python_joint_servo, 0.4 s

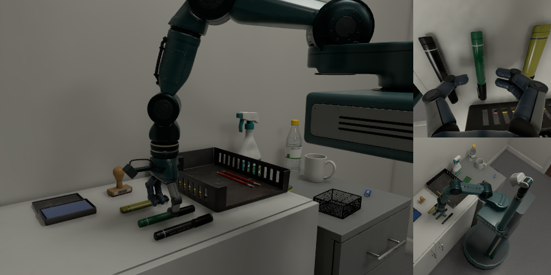R joints -15 -29 67 96 -9 15 55, 444 268 824, 5 0 -100, 100 -4 5, 40, tips 0 -28 108, 10 26 109, -10 26 109. Torso joints 780. Camera -160 617 1119, 78 -60 -19, -61 -79 0
arm.servo_j([-0.269, -0.504, 1.166, 1.680, -0.151, 0.257, 0.959])
arm.gripper.move(0.040)
arm.move_thumb(0.000, -0.028, 0.108)
arm.move_index(0.010, 0.026, 0.109)
arm.move_middle(-0.010, 0.026, 0.109)
torso.move(0.780)

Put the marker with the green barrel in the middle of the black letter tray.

arm.servo_j([-0.268, -0.499, 1.218, 1.660, -0.167, 0.228, 0.958])
arm.gripper.move(0.028)
arm.move_thumb(0.000, -0.023, 0.108)
arm.move_index(0.010, 0.019, 0.109)
arm.move_middle(-0.010, 0.019, 0.109)
